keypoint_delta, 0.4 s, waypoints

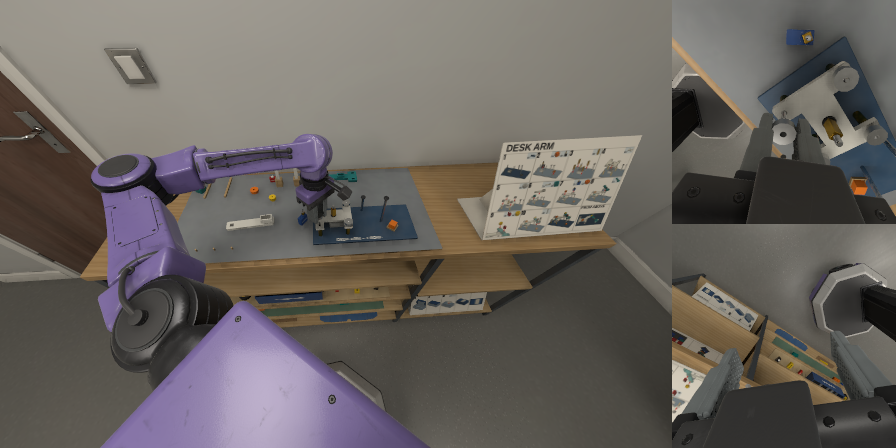R 468 313 21, 0 100 0, -64 0 -77, 94. L -53 499 429, 0 100 0, 67 0 74, 24. Base. Head 34 52. Camera 614, 0 78 62, 100 0 0

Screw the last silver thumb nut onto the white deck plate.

R500500500497499501500499499 L502510498487501484518501517 B499500499
